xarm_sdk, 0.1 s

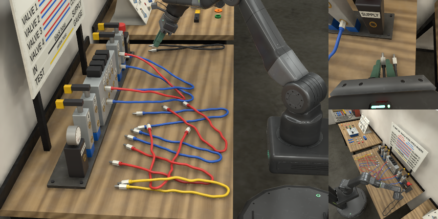R 644 -428 62, 50 11 -86, 22 -98 0, 15. Base. Camera 302 1563 1025, 13 -83 -54, -99 -13 -5
arm.set_servo_cartesian([643.7, -428.0, 62.4, 180.0, -31.0, 12.7])
arm.set_gripper_position(114)
base.move(0.0, 0.0, 0.0)

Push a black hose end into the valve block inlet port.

arm.set_servo_cartesian([643.6, -423.1, 67.0, 179.9, -31.5, 13.2])
arm.set_gripper_position(0)
base.move(0.1, 0.0, 0.0)
